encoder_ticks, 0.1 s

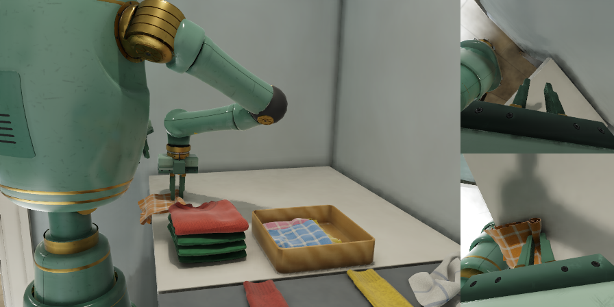R joints 60 35 -100 117 79 -91 -105, 289 -110 815, -4 4 -100, 65 -76 -6, 13. L joints 11 3 -34 121 49 -140 -21, 374 88 887, 30 0 -95, 91 -30 29, 30. Torso joints 381. Base. Camera -654 -786 1222, 86 46 -24, 47 -88 1
2729,2445,908,3381,2942,1017,855,13,2169,2084,1656,3420,2606,459,1811,30,381,0,0,2048

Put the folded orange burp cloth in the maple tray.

2725,2440,905,3380,2936,1017,861,10,2169,2084,1657,3420,2606,458,1811,30,380,0,0,2048
